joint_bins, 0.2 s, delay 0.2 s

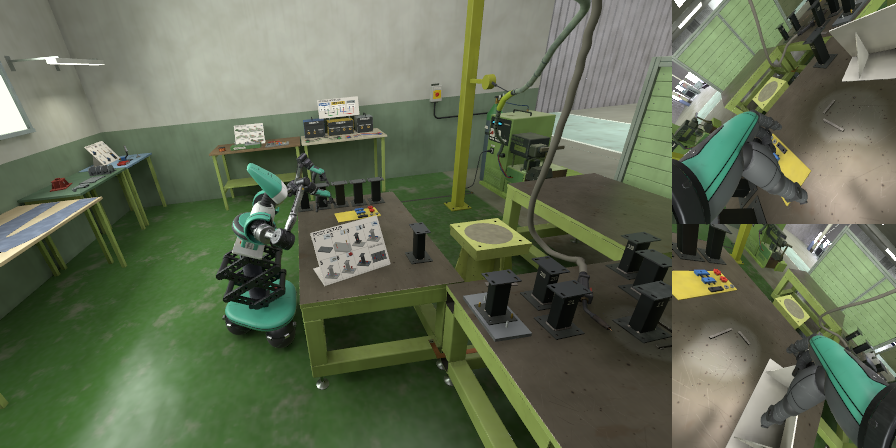R joints 127 62 -54 111 92 -95 31, 520 -207 347, 9 4 -99, 93 34 10, 71, tips 15 -12 123, 16 105 124, 6 43 74, -10 40 66, -21 39 60. L joints 109 53 -31 112 82 -107 30, 519 214 344, 10 -4 -99, -93 35 -10, 71, tips 15 12 123, 15 -104 124, 6 -44 74, -10 -40 66, -21 -39 60. Torso joints 60. Base. Camera 459 -1922 1075, 6 90 -44, 99 -10 -8

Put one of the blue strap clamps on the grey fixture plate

128 129 128 128 128 128 127 190 128 128 128 128 128 128 128 128 128 128 128 128 128 128 128 128 127 127 128 128 128 128 191 128 128 128 128 128 128 128 128 128 128 128 128 128 128 128 128 128 132 128
